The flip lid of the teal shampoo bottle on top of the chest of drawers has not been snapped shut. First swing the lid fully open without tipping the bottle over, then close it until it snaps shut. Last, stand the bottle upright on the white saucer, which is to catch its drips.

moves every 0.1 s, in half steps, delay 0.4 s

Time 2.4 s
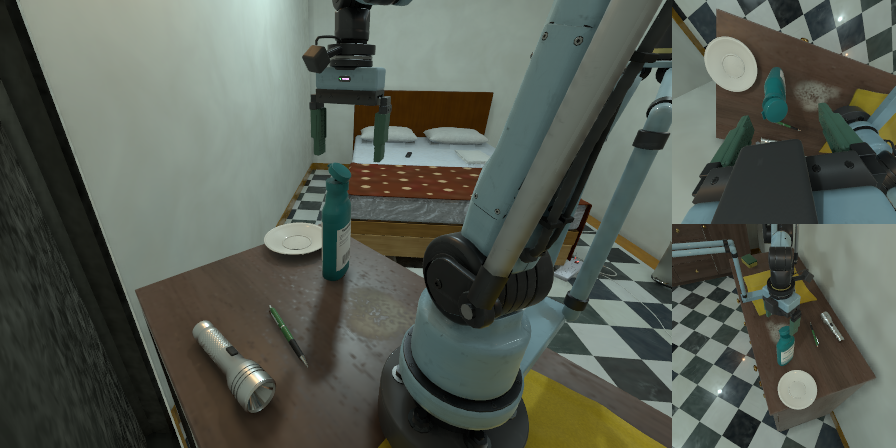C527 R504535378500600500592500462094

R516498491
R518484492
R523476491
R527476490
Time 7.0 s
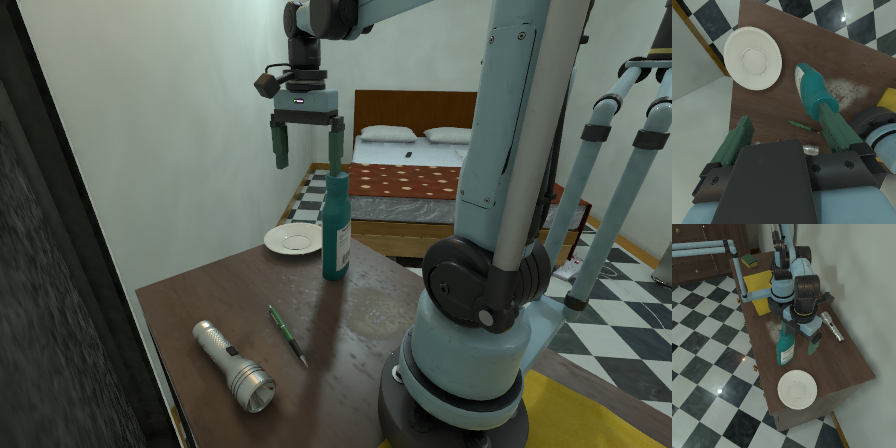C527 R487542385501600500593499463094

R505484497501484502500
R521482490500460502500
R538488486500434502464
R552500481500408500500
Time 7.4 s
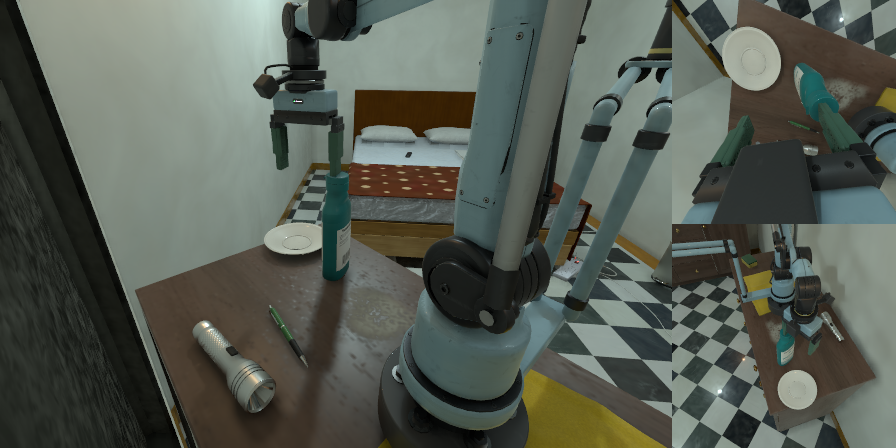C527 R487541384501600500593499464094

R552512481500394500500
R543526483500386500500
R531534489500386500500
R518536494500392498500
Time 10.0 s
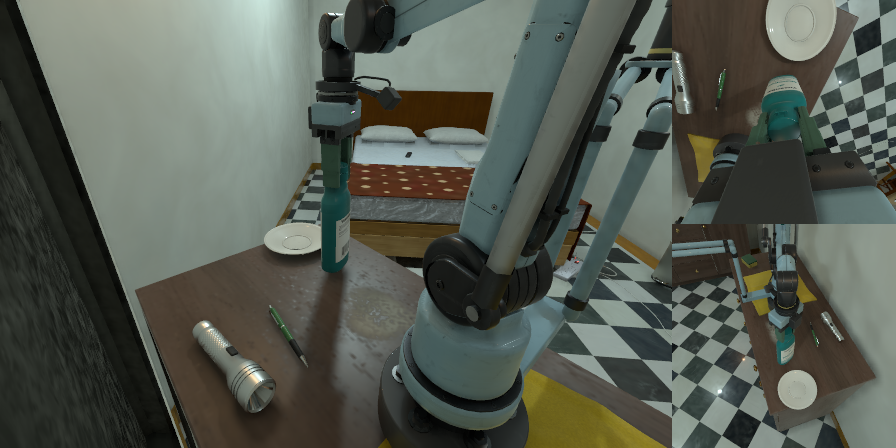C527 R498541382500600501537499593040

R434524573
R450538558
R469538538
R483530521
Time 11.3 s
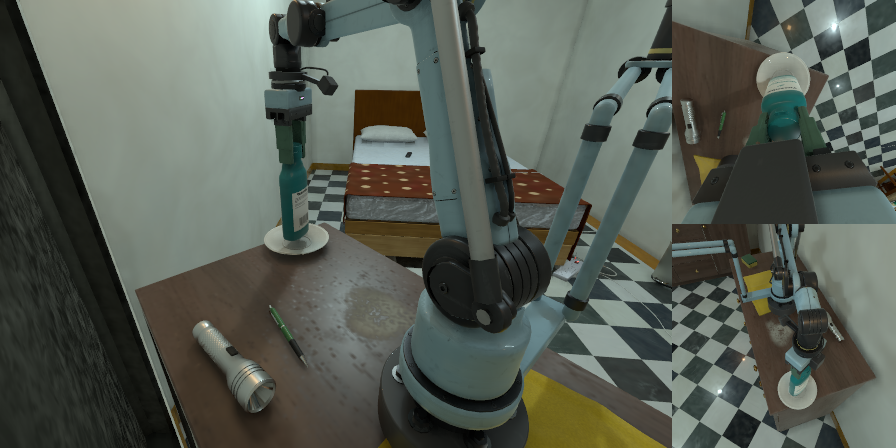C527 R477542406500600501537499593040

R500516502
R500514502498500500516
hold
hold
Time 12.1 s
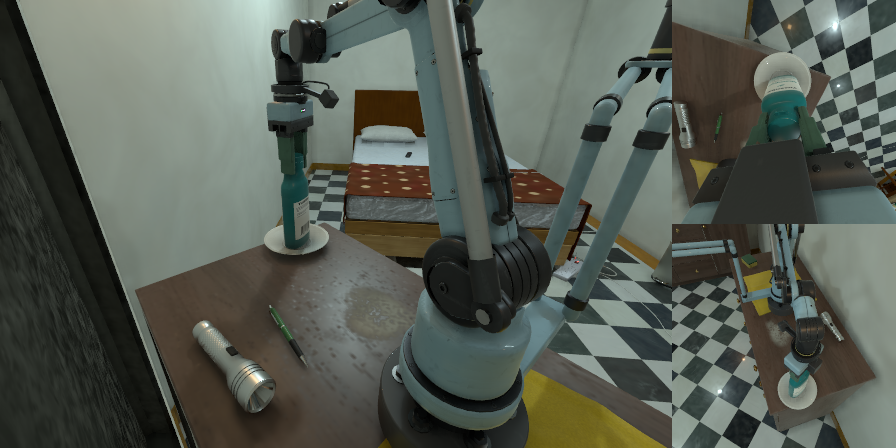C527 R477548406500600500537500593046

hold
R500480500500500500524
R499458498
R499430498
R499412496
R505408489
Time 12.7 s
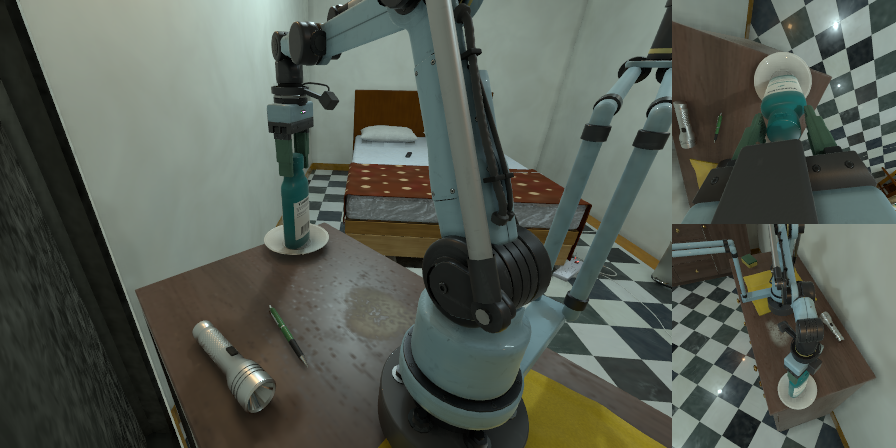C527 R477548406500600500537500593056

R508416483
R510440482
R508464485
R504484491
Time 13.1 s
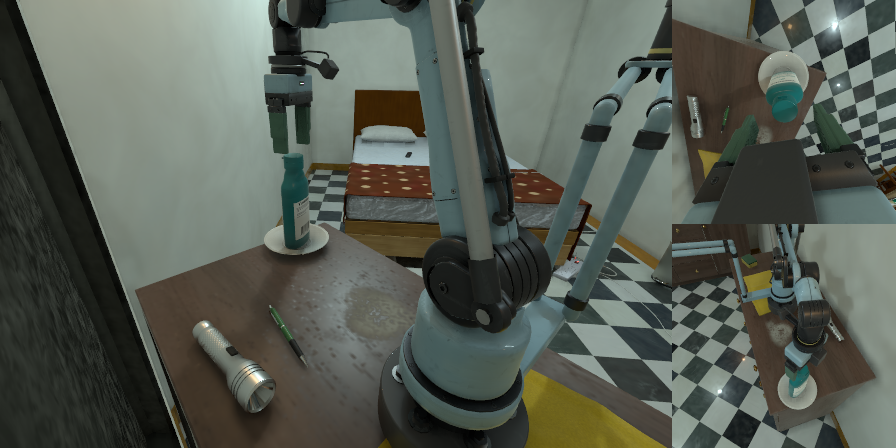C527 R478532405500600500537500593080

hold
R500500500
hold
hold
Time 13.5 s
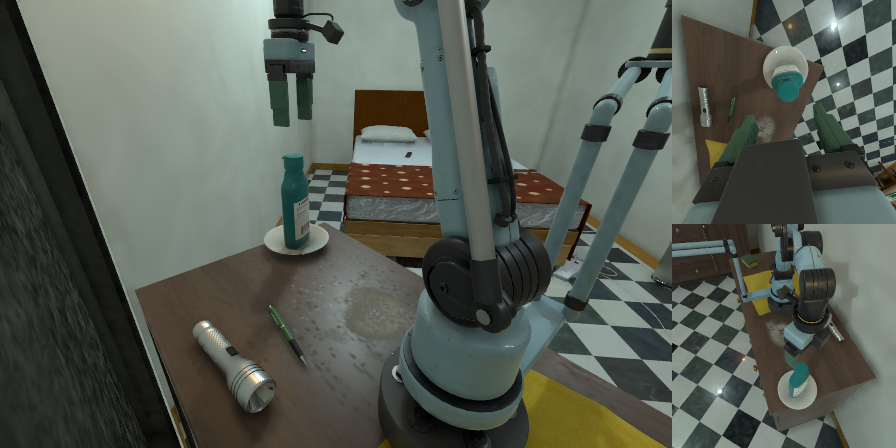C527 R479523402500600500537500593080

hold
hold
hold
hold
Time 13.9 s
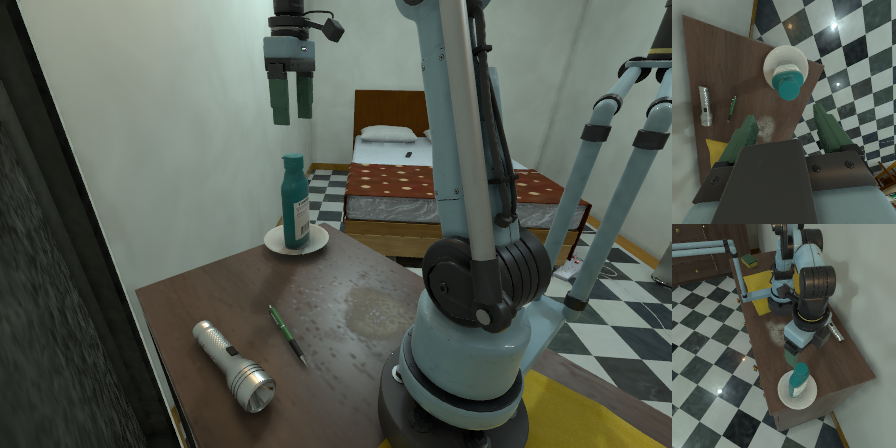C527 R479523402500600500537500593080

hold
hold
hold
hold
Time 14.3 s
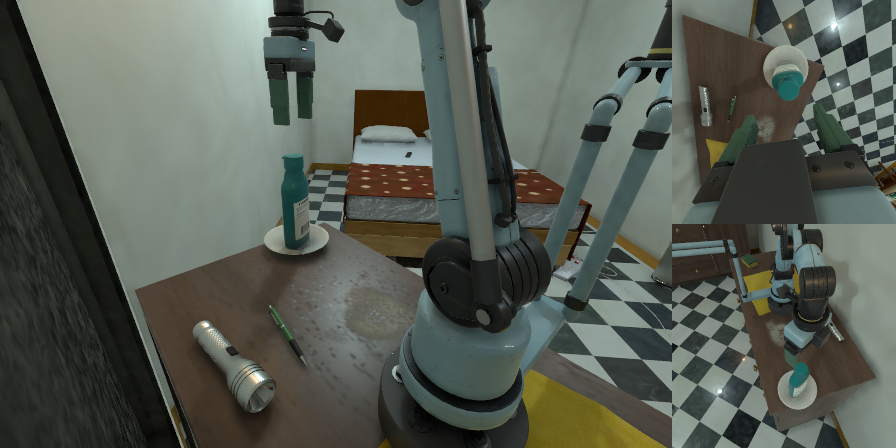C527 R479523402500600500537500593080

done
